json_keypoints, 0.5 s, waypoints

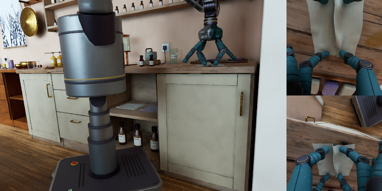R 756 -15 929, 2 2 -100, -85 52 -1, 40, tips 0 -36 232, 37 164 206, 0 32 234, -37 164 206. L 855 136 929, -3 -4 -100, -85 53 1, 41, tips 0 36 232, 37 -161 210, 0 -33 235, -37 -164 207. Camera -14 -1203 992, 24 95 -20, 97 -25 -5
{"right": {"points": [753.9, -16.6, 1049.0, 781.5, -30.4, 929.3, 730.8, 0.9, 928.8], "thumb": [0.0, -35.6, 231.9], "index": [36.8, 164.1, 206.2], "middle": [0.0, 32.3, 234.2], "ring": [-36.8, 164.0, 206.4]}, "left": {"points": [858.3, 140.6, 1049.3, 828.9, 151.8, 929.7, 880.4, 120.0, 929.3], "thumb": [0.0, 35.8, 232.1], "index": [36.8, -161.0, 209.6], "middle": [0.0, -33.0, 234.8], "ring": [-36.8, -163.5, 206.9]}}

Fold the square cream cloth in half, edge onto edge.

{"right": {"points": [754.0, -16.6, 1045.2, 777.7, -28.1, 925.4, 733.9, -1.2, 925.2], "thumb": [0.0, -30.4, 231.8], "index": [36.9, 164.1, 206.1], "middle": [0.0, 28.5, 234.3], "ring": [-36.9, 164.6, 206.2]}, "left": {"points": [858.9, 141.1, 1045.5, 833.7, 149.1, 925.9, 875.5, 123.2, 925.5], "thumb": [0.0, 29.7, 232.0], "index": [36.9, -164.0, 206.6], "middle": [0.0, -26.9, 234.7], "ring": [-36.9, -164.4, 206.2]}}
